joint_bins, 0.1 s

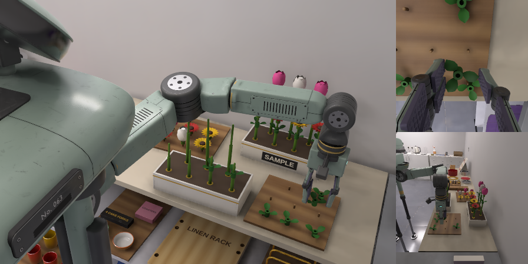R joints 13 103 89 77 77 93 95, 591 -475 88, 0 0 -100, -10 -99 0, 45. Torso joints 602. Base. Camera -278 -447 799, 79 27 -55, 35 -94 4

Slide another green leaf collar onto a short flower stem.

117 131 123 146 124 129 120 84 128 128 128 128
